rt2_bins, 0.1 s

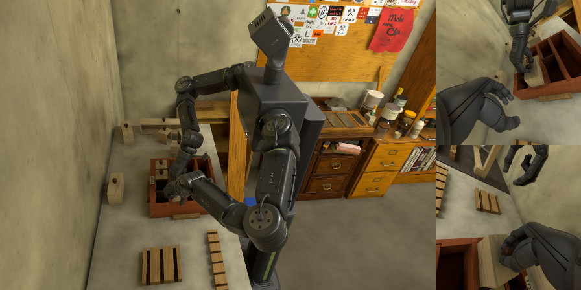R 371 -2 153, 0 -4 -100, 71 70 -2, 8, tips 12 28 104, 20 48 104, 5 49 105, -8 36 47, -18 35 43. L 384 159 229, 0 0 -100, -53 85 -1, 30, tips 12 -18 104, 20 -60 105, 5 -61 105, -9 -34 56, -18 -33 50. Base. Camera 430 903 1068, -18 -77 -61, -98 16 9

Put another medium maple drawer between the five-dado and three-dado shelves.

0 128 128 120 128 128 128 255 128 128 128 128 128 128 128 128 128 128 128 128 128 128 128 128 128 128 128 128 128 160 128 128 128 128 128 128 128 128 128 128 128 128 128 128 128 128 128 128
